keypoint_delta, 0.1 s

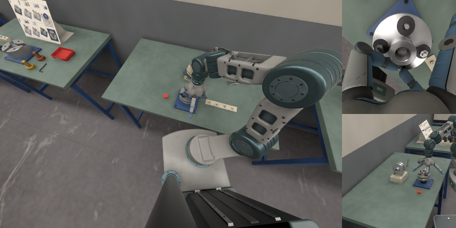R 129 591 373, 0 100 0, 98 0 -18, 9, tips 0 -14 128, 124 0 138, 0 14 128, -124 0 138. Base. Camera 684, 0 91 42, 100 0 0

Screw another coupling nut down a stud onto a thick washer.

R501500500495500501505500499t500495500i500500500m500505500r500500500 B500500500
